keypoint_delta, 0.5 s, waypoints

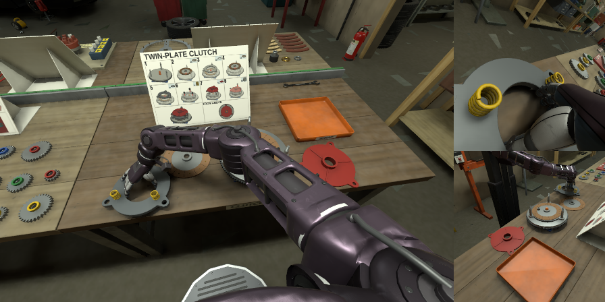R -267 565 289, 7 100 -1, -88 6 -47, 78, tips 23 16 108, 20 107 93, 2 107 103, -13 99 99, -32 103 71. Base. Head -13 52. Camera 1436, 0 79 61, 100 0 0

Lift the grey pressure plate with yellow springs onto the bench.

R501500500501502500493500496t513455484i505513489m497517487r488518487l500501499 B500500500
